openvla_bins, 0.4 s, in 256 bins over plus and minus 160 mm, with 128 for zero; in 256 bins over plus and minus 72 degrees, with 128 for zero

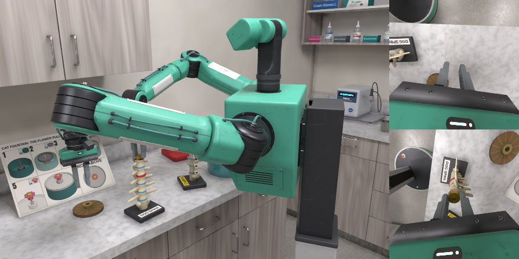R -207 93 1241, 4 96 29, -92 -8 37, 25. L -370 176 1095, 7 98 21, -84 17 -52, 22. Base. Camera 679, -3 -96 -28

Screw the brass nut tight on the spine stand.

128 127 129 129 144 133 44 128 128 128 128 128 128 51 128 128 128
